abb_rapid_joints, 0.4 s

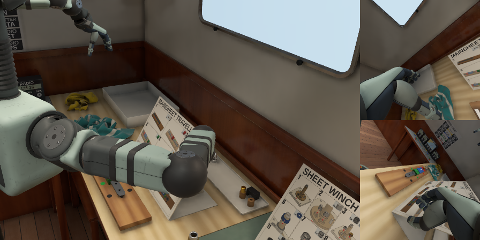R joints 132 82 39 117 49 -24 -125, 377 -294 974, 1 2 -100, 28 96 2, 31, tips 13 18 104, 18 61 105, 3 61 105, -11 61 102. L joints 165 22 34 98 47 -29 -20, 520 191 1280, 0 0 -100, -100 0 0, 81, tips 13 10 103, 18 -89 104, 3 -89 105, -11 -90 102. Torso joints 798. Base. Camera -339 -845 1660, 71 54 -45, 61 -79 3
T_ROB_R: MoveAbsJ [131.9,82.4,39.3,117.0,49.1,-24.3,-124.8], vmax, fine, tool0;
T_ROB_R: g_MoveTo 30.9;
T_ROB_R: Set_thumb [12.7,17.6,104.3];
T_ROB_R: Set_index [17.8,61.1,105.1];
T_ROB_R: Set_middle [3.3,61.0,105.3];
T_ROB_R: Set_ring [-10.7,61.5,102.2];
T_ROB_L: MoveAbsJ [164.6,22.5,34.4,98.2,46.9,-28.9,-20.2], vmax, fine, tool0;
T_ROB_L: g_MoveTo 80.6;
T_ROB_L: Set_thumb [12.6,10.3,103.3];
T_ROB_L: Set_index [17.8,-89.0,104.3];
T_ROB_L: Set_middle [3.4,-89.5,105.3];
T_ROB_L: Set_ring [-10.6,-90.1,102.1];
Set_torso [798.2];
Set_base [0.0,0.0,0.0];

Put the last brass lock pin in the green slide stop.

T_ROB_R: MoveAbsJ [130.6,80.0,36.7,94.2,49.3,-33.3,-132.4], vmax, fine, tool0;
T_ROB_R: g_MoveTo 30.6;
T_ROB_R: Set_thumb [12.9,17.6,104.3];
T_ROB_R: Set_index [17.8,60.2,105.1];
T_ROB_R: Set_middle [3.3,60.9,105.3];
T_ROB_L: MoveAbsJ [164.6,22.5,34.4,98.2,46.9,-28.9,-20.3], vmax, fine, tool0;
Set_base [-0.1,0.2,0.0];
